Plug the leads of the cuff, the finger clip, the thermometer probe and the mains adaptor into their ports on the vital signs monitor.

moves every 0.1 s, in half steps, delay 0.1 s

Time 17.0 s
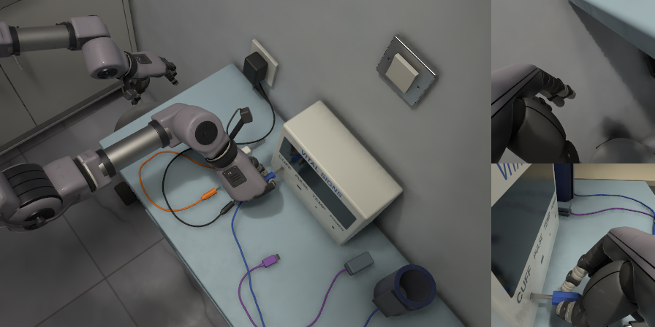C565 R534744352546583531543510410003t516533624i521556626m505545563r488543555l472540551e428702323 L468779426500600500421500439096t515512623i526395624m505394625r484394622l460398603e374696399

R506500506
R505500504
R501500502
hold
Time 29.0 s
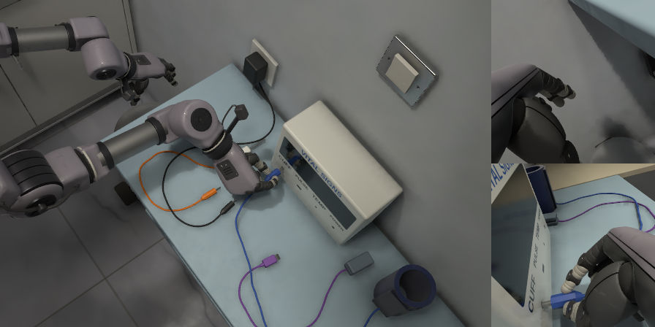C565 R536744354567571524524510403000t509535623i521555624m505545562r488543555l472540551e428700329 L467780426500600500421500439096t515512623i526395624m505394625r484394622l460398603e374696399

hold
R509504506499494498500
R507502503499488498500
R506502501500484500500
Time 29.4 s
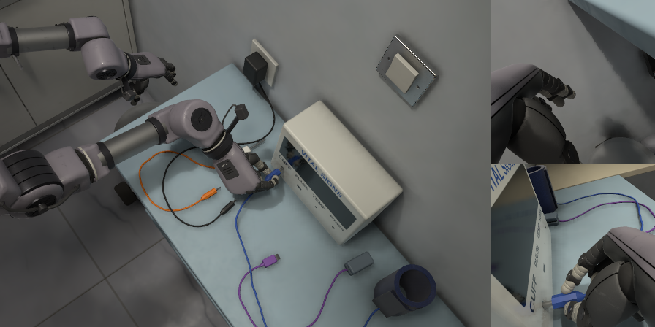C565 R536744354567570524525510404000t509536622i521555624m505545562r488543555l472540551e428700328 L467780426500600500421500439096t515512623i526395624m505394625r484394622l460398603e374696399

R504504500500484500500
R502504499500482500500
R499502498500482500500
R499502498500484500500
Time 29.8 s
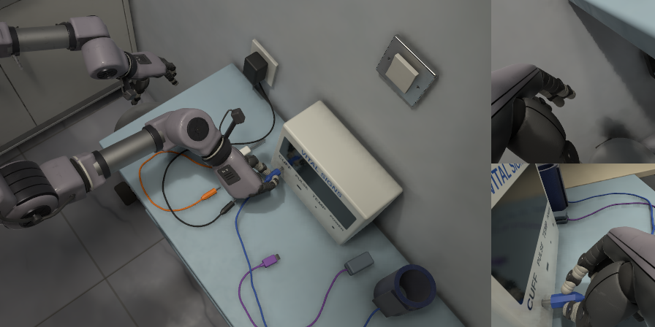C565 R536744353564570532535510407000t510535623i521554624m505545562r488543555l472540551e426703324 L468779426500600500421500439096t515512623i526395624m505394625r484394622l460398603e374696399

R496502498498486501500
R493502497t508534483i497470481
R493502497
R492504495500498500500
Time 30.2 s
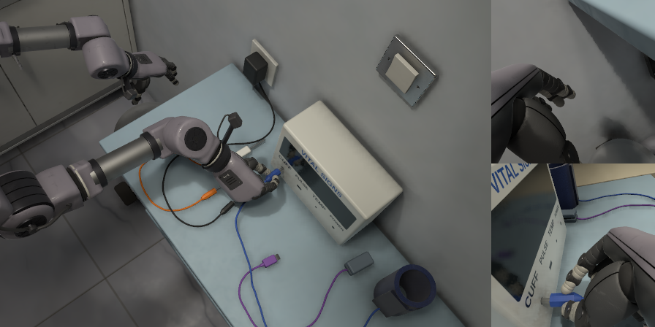C565 R536744353561571537543510410001t511534623i521554624m505545562r488543555l472540551e424705321 L468779426500600500421500439096t515512623i526395624m505394625r484394622l460398603e374696399

R492502495
hold
hold
R493504497
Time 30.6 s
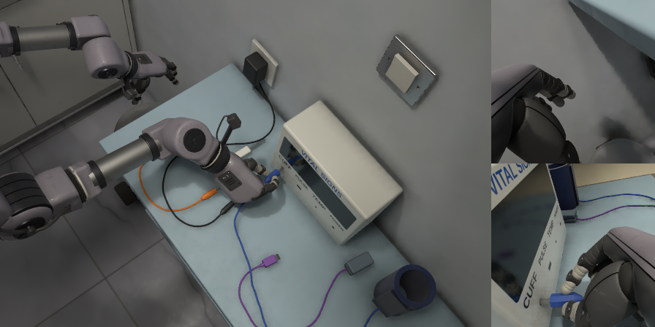C565 R536744352561570537544509411000t510534623i521554624m505545562r488543555l472540551e423705320 L468779426500600500421500439096t515512623i526395624m505394625r484394622l460398603e374696399

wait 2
R496502498
R497500499
R497500499
R500500500
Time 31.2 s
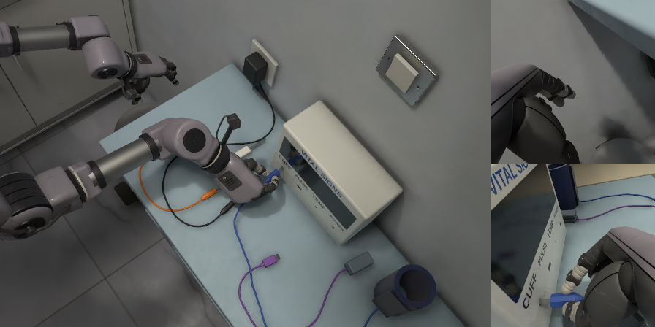C565 R536744352561570537544509411000t510534623i521554624m505545562r488543555l472540551e424705320 L468779426500600500421500439096t515512623i526395624m505394625r484394622l460398603e374696399

R501500502
R501502502
hold
R501500502
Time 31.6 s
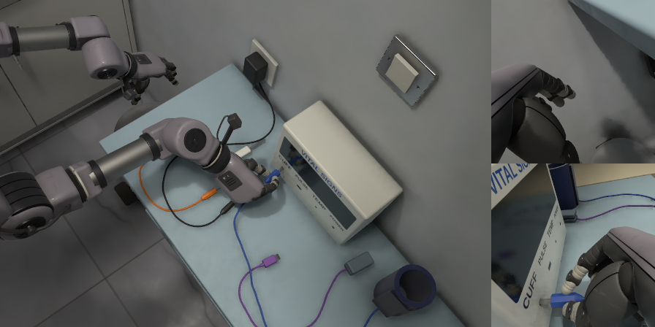C565 R536744352560571537544509411000t510534623i521554624m505545562r488543555l472540551e424705320 L468779426500600500421500439096t515512623i526395624m505394625r484394622l460398603e374696399

Rt508534483i498471482
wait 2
R502500503
R504500502
R505500504
R506500506
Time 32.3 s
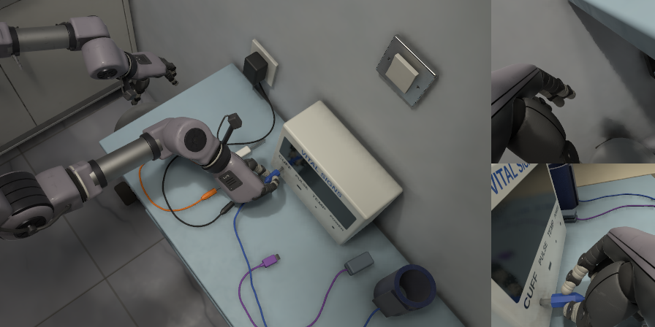C565 R536744353561571537543510410000t509535623i521554624m505545562r488543555l472540551e424705320 L467779426500600500421500439096t515512623i526395624m505394625r484394622l460398603e374696399

R506500506
R506500506
hold
R505502504i498473484
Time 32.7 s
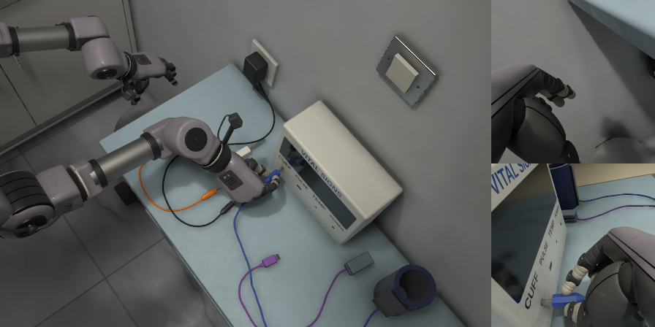C565 R536744353561570537543510410000t507535623i521553623m505545562r488543555l472540551e425705321 L467780426500600500421500439096t515512623i526395624m505394625r484394622l460398603e374696399

hold
hold
R500502500t506518494i499486493
R496500498t501500500i500499500
Rt500499500i500501500
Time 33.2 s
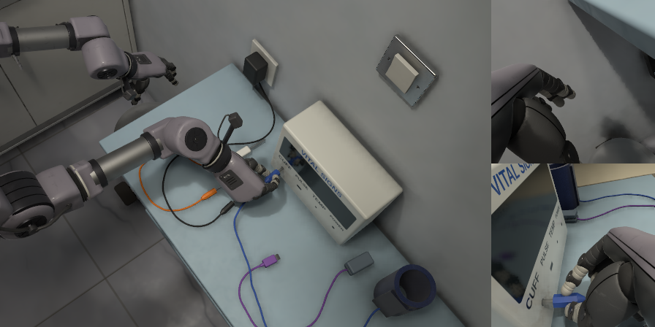C565 R536743353561570537544510411000t507534623i521553623m505545562r488543555l472540551e424705321 L468779426500600500421500439096t515512623i526395624m505394625r484394622l460398603e374696399

hold
Rt500501499i500501499
R499500498t500500499i500501500
R498492497t500496499i500505500m500500501r500500501
R498486497t504491501i501512502m500499505r500498505l500499504
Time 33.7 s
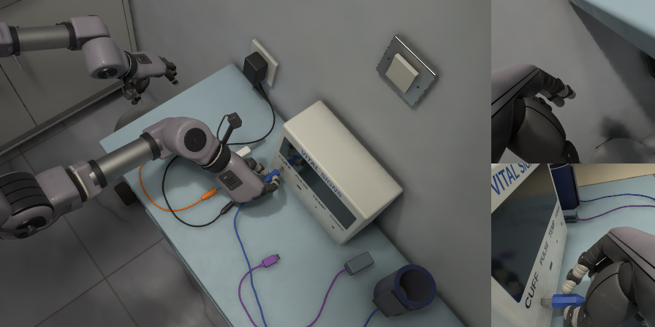C565 R536743353560570537544510411004t507532623i521555623m505545562r488543555l472540551e424705320 L468779426500600500421500439096t515512623i526395624m505394625r484394622l460398603e374696399

R499486498496494500500t506489502i501515502m500499506r500499505
R500486500492488498500t506489502i501515502m500500506r500499505l500499504
R502486499491484496500t504490501i501513501m500500506r500499505l500499504
R502486499489482497500t502492500i501509500m500499505r500499505l500499504
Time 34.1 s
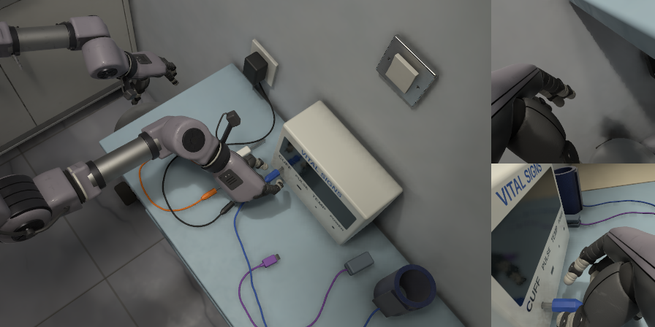C565 R535740352559571538548507413022t512521624i523571626m505544568r488542561l473539555e423706319 L468779426500600500421500439096t515512623i526395624m505394625r484394622l460398603e374696399

R501486497487480498500m500499504r500499504l500499503
R498484497487478498500
R495486496486476497500
R495488496486474497500
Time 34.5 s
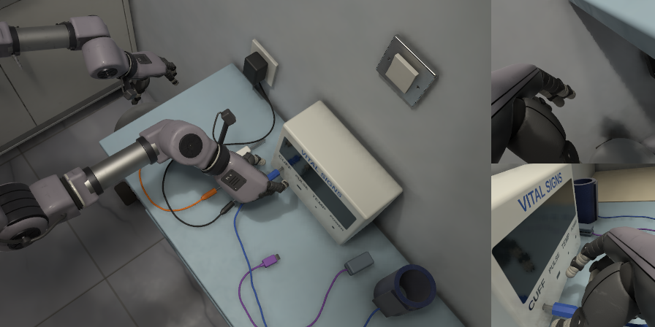C565 R535737352554574540561498421033t514513624i523579626m505543574r489540566l473538559e422707315 L468779426500600500421500439096t515512623i526395624m505394625r484394622l460398603e374696399

R495488496485472498500
R495488496483472496500
R494490494483472496500
R493490493482470497500
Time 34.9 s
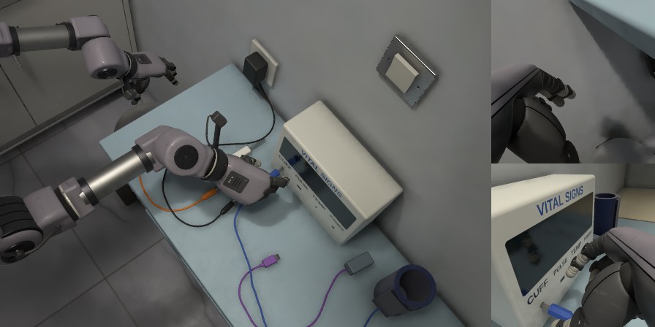C565 R534735351548578541576488436034t514513624i523580626m505543574r489540566l473538559e420709310 L468779426500600500421500439096t515512623i526395624m505394625r484394622l460398603e374696399

R491492494482468497500
R491494494482468497500
R490498495482468497500
R490498492481468495500
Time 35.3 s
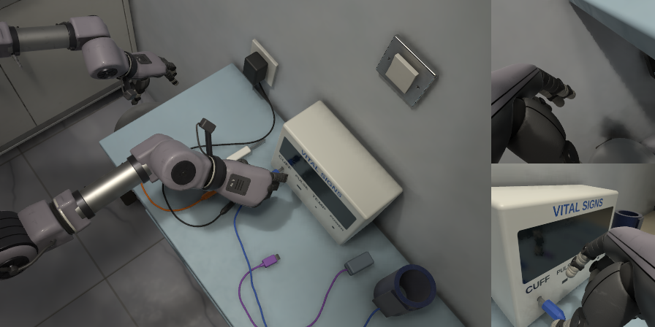C565 R532733350540583540588478458034t514513624i523580626m505543574r489540566l473538559e419710304 L468779426500600500421500439096t515512623i526395624m505394625r484394622l460398603e374696399

R490498492481468495500
R489500490482466497500
R490502492482466497500
R490504492482468497500
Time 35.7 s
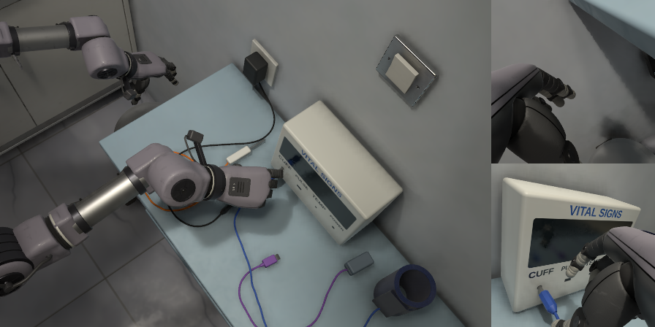C565 R529733348532587537595471485034t514513624i523580626m505543574r489540566l473538559e418710297 L468779426500600500421500439096t515512623i526395624m505394625r484394622l460398603e374696399

R491506494482470497500
R491506494482470497500
R492506495482470497500
R492506495482470497500
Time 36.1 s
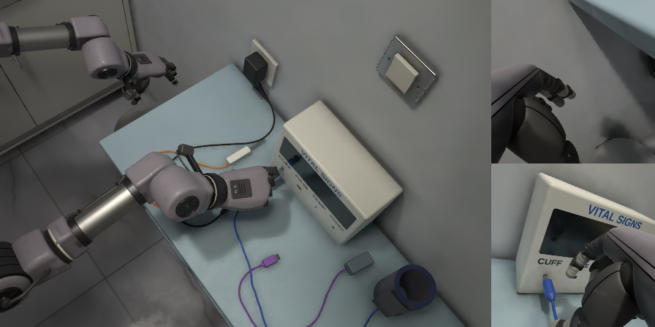C565 R527734346527591531594468512034t514513624i523580626m505543574r489540566l473538559e419709291 L468779426500600500421500439096t515512623i526395624m505394625r484394622l460398603e374696399

R492504495485472498500
R492506495485474498500
R492506495485476498500
R493506497487478498500
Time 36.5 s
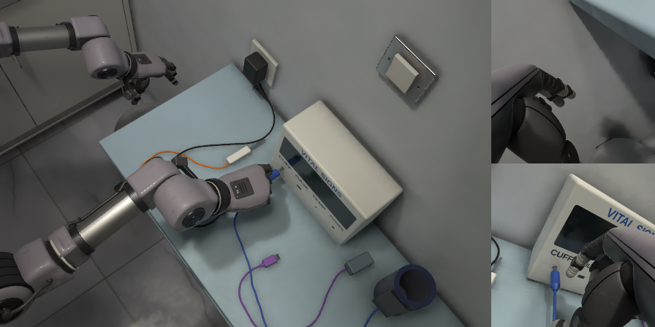C565 R525736345523594524588469536034t514513624i523580626m505543574r489540566l473538559e421707286 L468779426500600500421500439096t515512623i526395624m505394625r484394622l460398603e374696399

R495506496487478498500
R496506498490480499500
R497504499492484498500
R497504499492488498500
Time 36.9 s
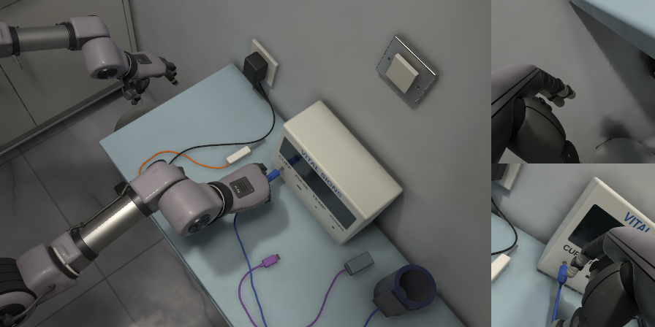C565 R524737344521596518580472553034t514513624i523580626m505543574r489540566l473538559e423706284 L468779426500600500421500439096t515512623i526395624m505394625r484394622l460398603e374696399

R497502499496492500500
R500500500
hold
hold
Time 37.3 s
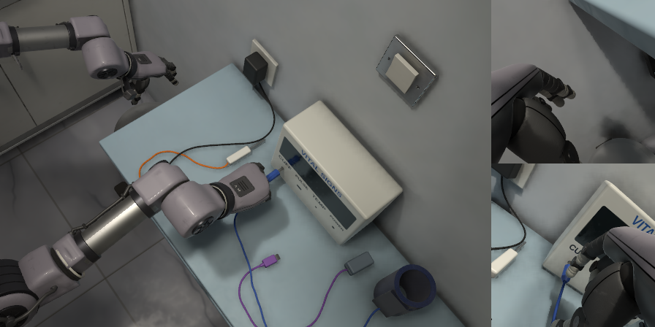C565 R523738343520597516576474559034t514513624i523580626m505543574r489540566l473538559e424706283 L468779426500600500421500439096t515512623i526395624m505394625r484394622l460398603e374696399

Rt499491500i500501500m500495501
Rt498486502m500500506
Rt498486501m500503509
Rt498485498m500504509
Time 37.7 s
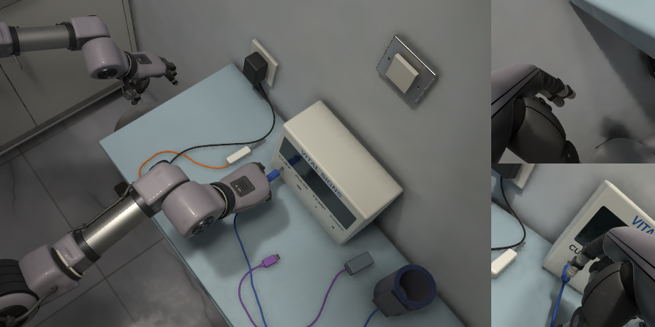C565 R524738343520597516576474559044t513502626i524580626m505541578r489540566l473538559e424706283 L468779426500600500421500439096t515512623i526395624m505394625r484394622l460398603e374696399

Rt499488497m500504509
Rm500505509
Rm500506509
Rt500499500m500507509
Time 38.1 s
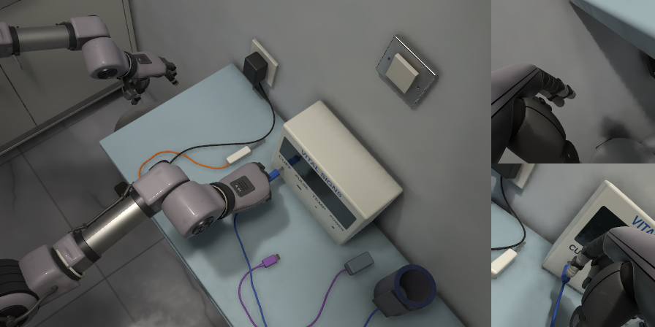C565 R524738344520597516577474559061t511489623i524580626m505547590r489540566l473538559e424706283 L468779426500600500421500439096t515512623i526395624m505394625r484394622l460398603e374696399

Rm500507508
Rm500508508
Rm500509508
Rm500509507
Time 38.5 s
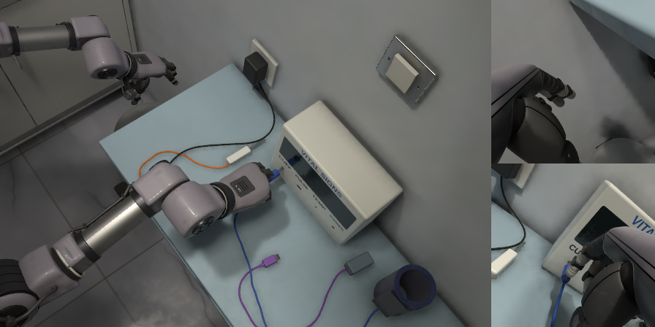C565 R524738344520597516577474559066t511488623i524580626m505557601r489540566l473538559e424706283 L468779426500600500421500439096t515512623i526395624m505394625r484394622l460398603e374696399

Rm500494501
Rm500496503
Rm500506505
Rm500511507
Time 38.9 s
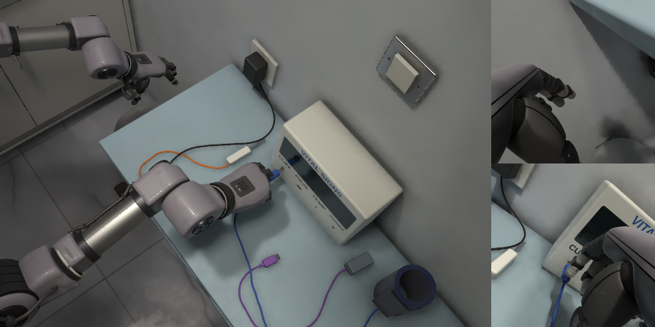C565 R524738344520597516577474559066t511488623i524580626m505557607r489540566l473538559e424706283 L468779426500600500421500439096t515512623i526395624m505394625r484394622l460398603e374696399

Rm500510506
Rm500505504
Rm500504504
Rm500503504
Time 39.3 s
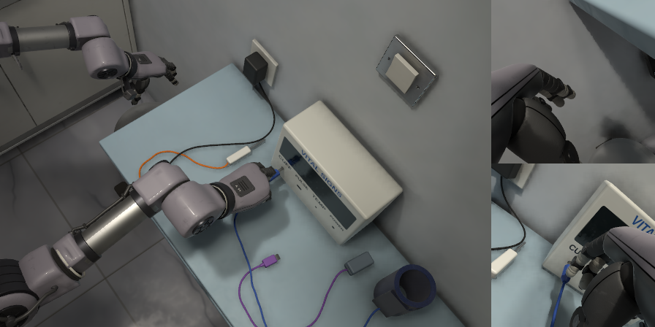C565 R524738344520597516577474559072t511488623i524580626m505569615r489540566l473538559e424706283 L468779426500600500421500439096t515512623i526395624m505394625r484394622l460398603e374696399

Rm500503504
Rm500503504
Rm500504503
Rm500504503
Rm500504503
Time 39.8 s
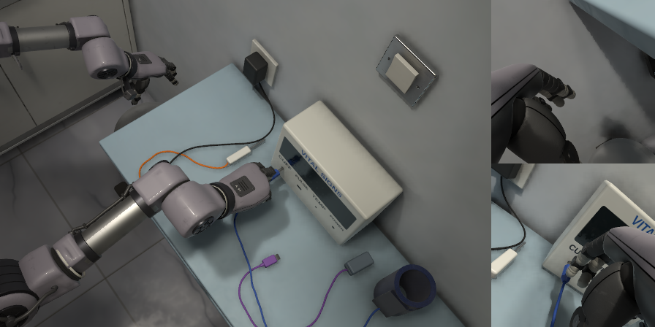C565 R524738344520597516577474559074t511488623i524580626m505574621r489540566l473538559e424706283 L468779426500600500421500439096t515512623i526395624m505394625r484394622l460398603e374696399

Rm500504503
R501504502m500504503
R502508503
R502510503
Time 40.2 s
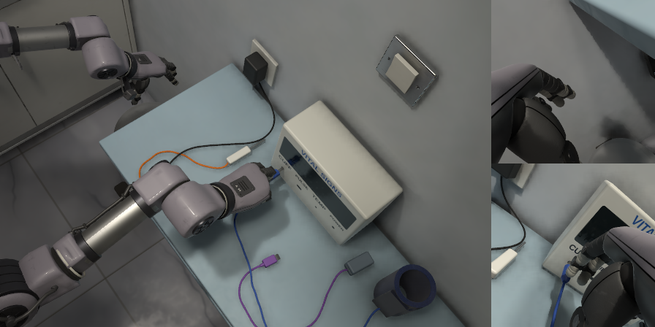C565 R524738344520597516577474559077t511488623i524580626m505579625r489540566l473538559e424706284 L468779426500600500421500439096t515512623i526395624m505394625r484394622l460398603e374696399

R504512502
R503514501
R501514502
R501516502
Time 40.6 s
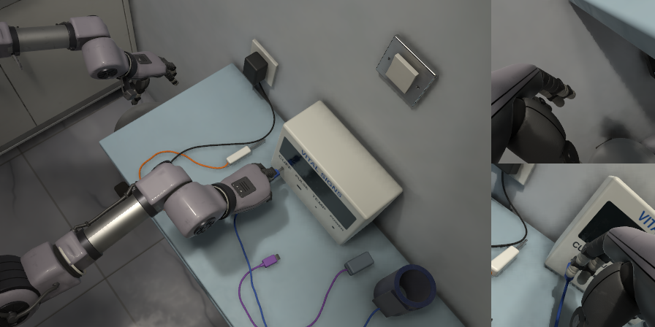C565 R524741344520597516577474559078t511488623i524580626m505581625r489540566l473538559e424706285 L468779426500600500421500439096t515512623i526395624m505394625r484394622l460398603e374696399

R501516502
R499514503
R498512501
R500510500
